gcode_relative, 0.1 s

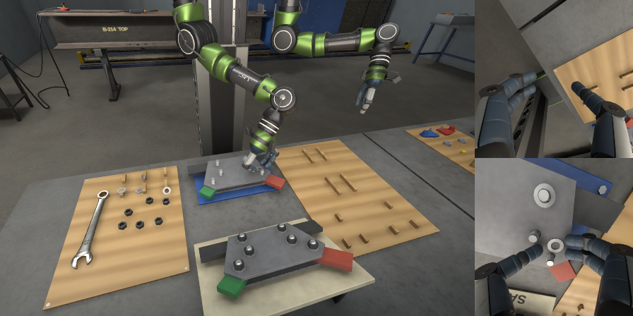R 462 2 36, 0 0 -100, -40 92 0, 29, tips 0 -24 129, 12 23 131, -12 22 130. L 349 453 164, -1 0 -100, 83 -56 0, 55, tips 0 37 146, 12 -35 146, -12 -36 146. Base. Camera 969 -243 537, -74 24 -63, 28 96 4

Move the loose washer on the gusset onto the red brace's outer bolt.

T1 G91 G1 X0.0 Y0.0 Z0.0 A0.0 B0.0 C0.0 S27.3
T1 M100 (thumb) 0.0 3.0 -0.1
T1 M100 (index) 0.0 -2.0 0.0
T1 M100 (middle) 0.0 -2.0 0.1
T2 G91 G1 X0.0 Y0.0 Z0.0 A0.0 B0.0 C0.0 S55.5
